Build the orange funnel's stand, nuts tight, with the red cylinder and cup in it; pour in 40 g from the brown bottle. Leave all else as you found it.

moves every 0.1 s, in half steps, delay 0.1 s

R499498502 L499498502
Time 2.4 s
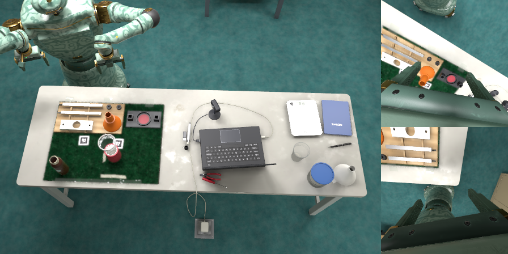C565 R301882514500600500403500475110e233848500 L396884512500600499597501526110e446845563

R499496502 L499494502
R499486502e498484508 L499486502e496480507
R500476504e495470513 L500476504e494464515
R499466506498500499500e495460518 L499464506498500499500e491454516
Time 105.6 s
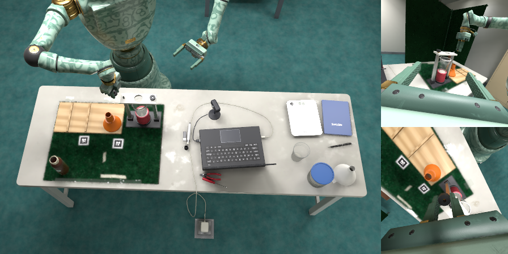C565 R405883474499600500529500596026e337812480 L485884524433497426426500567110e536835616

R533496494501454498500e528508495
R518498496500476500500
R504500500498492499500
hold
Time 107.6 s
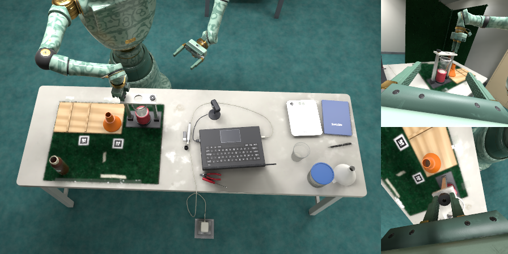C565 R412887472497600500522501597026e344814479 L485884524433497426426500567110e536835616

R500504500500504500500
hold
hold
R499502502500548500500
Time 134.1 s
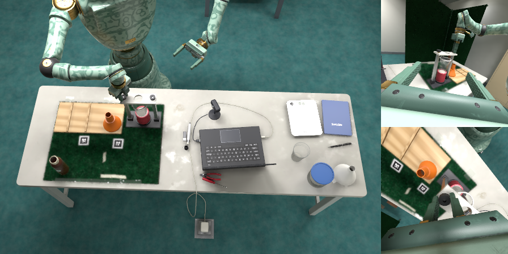C565 R412888472497600499575503566026e342829479 L485884524433497426426500567110e536835616

R499498502498618499500
R499498502498618499500
R500498500498616499500
R500498500497616501500
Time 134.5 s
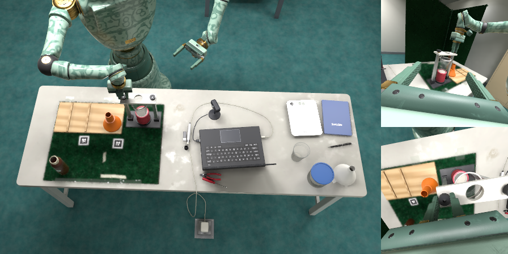C565 R412888472497600500598503483026e342824479 L485884524433497426426500567110e536835616

R500498500497618501500
R500498500497618501500
R499498502497618501500
R499498502498618499500
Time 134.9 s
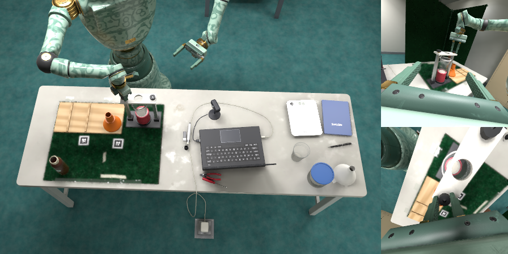C565 R412888472497600499557501418026e343820479 L485884524433497426426500567110e536835616

R498498499498618499500
R498498499497616501500
R499498502497616501500
R499498502497618501500e512466502
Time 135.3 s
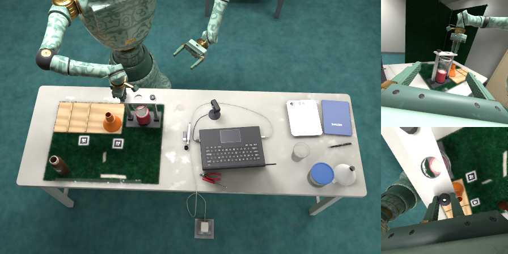C565 R412888472498600500461499408026e344813479 L485884524433497426426500567110e536835616

R498498499497618501500
R498498499497616501500
R497498501497618501500
R499500502498618503500
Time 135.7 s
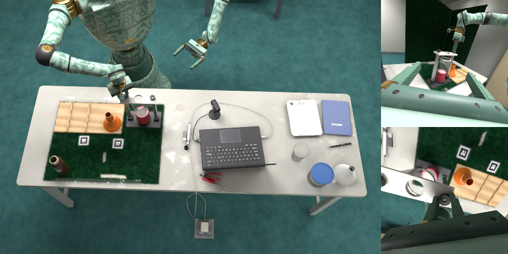C565 R412888472498600500407498463026e346808479 L485884524433497426426500567110e536835616

R499500502498618503500
R499500502497618501500
R499500502497620501500
R500500500499612502500
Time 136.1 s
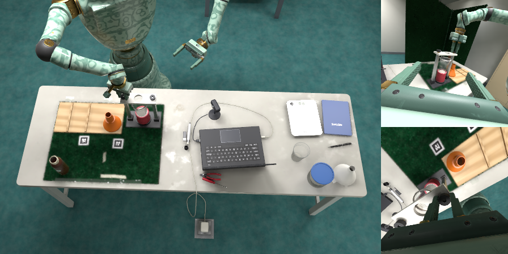C565 R412888473498600499418499557028e350800481 L485884524433497426426500567110e536835616

R500500500500572500500
R500500500500528500500
hold
hold
